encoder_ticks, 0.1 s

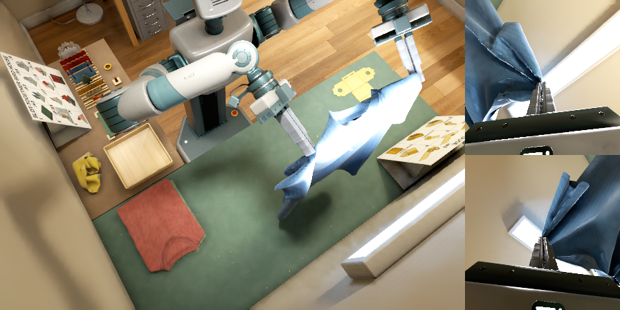R joints 142 31 -92 95 79 -75 -150, 667 -111 767, 91 13 -40, -33 81 -49, 2. L joints 147 45 -100 96 -93 68 15, 667 249 765, 90 -14 -41, 34 80 48, 3. Torso joints 727. Base. Camera 794 -418 1452, -29 20 -94, 55 83 1
3659,2403,1003,3134,2952,1192,337,2,3722,2563,905,3144,991,2823,2222,3,727,0,0,2048

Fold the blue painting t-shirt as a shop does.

3659,2403,1003,3135,2952,1192,337,4,3722,2563,905,3144,991,2823,2222,5,727,0,0,2048
